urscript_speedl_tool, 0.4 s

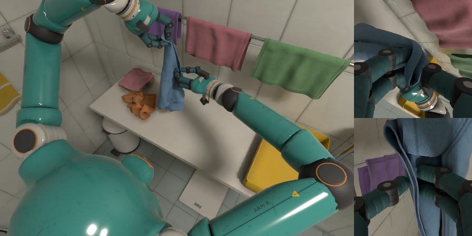R 4 475 576, -65 15 74, -75 -1 -66, 8, tips 0 -12 144, 12 12 146, -12 13 145. L -41 331 556, 50 76 42, 81 -58 9, 0, tips 0 4 143, 12 -8 145, -12 -7 145. Base. Camera 1667, -2 79 61, 100 2 0

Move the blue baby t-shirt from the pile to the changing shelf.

speedl(in_tool([0.024, -0.010, -0.002, 0.00, 0.00, 0.00]), a=5) # right
rq_move(250) # right
set_thumb([0.000, 0.004, 0.001]) # right
set_index([0.000, -0.004, 0.000]) # right
set_middle([0.000, -0.004, 0.001]) # right
speedl(in_tool([0.000, 0.000, 0.000, 0.00, 0.00, 0.00]), a=5) # left
rq_move(255) # left
set_thumb([0.000, 0.000, 0.000]) # left
set_index([0.000, 0.000, 0.000]) # left
set_middle([0.000, 0.000, 0.000]) # left
set_base([0.000, 0.000, 0.000])
